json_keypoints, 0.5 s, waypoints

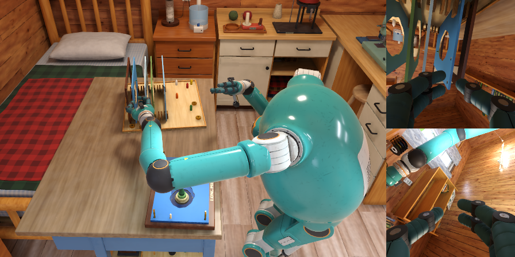R 368 -68 1085, 27 89 38, -87 5 50, 20, tips 0 -19 145, 12 18 146, -12 18 147. L 678 52 1005, 72 -67 -16, 66 74 -11, 14, tips 0 16 145, 12 -15 147, -12 -14 146. Base. Camera -21 974 1765, 34 -71 -62, -90 -43 0
{"right": {"points": [336.1, -174.2, 1040.1, 385.4, -68.7, 1075.2, 351.0, -66.7, 1094.9], "thumb": [0.0, -19.0, 145.2], "index": [11.5, 17.6, 146.2], "middle": [-11.5, 17.9, 146.7]}, "left": {"points": [591.3, 132.6, 1024.1, 689.3, 64.4, 1003.5, 667.0, 39.6, 1007.0], "thumb": [0.0, 16.0, 145.4], "index": [11.5, -14.9, 146.7], "middle": [-11.5, -14.5, 146.4]}, "base": [0.0, 0.0, 0.000]}

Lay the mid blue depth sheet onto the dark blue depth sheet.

{"right": {"points": [335.4, -195.5, 1048.8, 378.4, -104.1, 1116.5, 339.6, -100.1, 1124.2], "thumb": [0.0, -19.1, 145.2], "index": [11.5, 17.7, 146.2], "middle": [-11.5, 17.7, 146.7]}, "left": {"points": [609.0, 104.6, 1010.7, 712.2, 43.0, 995.8, 691.5, 17.1, 995.9], "thumb": [0.0, 15.7, 145.0], "index": [11.5, -14.2, 146.7], "middle": [-11.5, -14.3, 146.0]}, "base": [-0.1, 0.3, 0.000]}
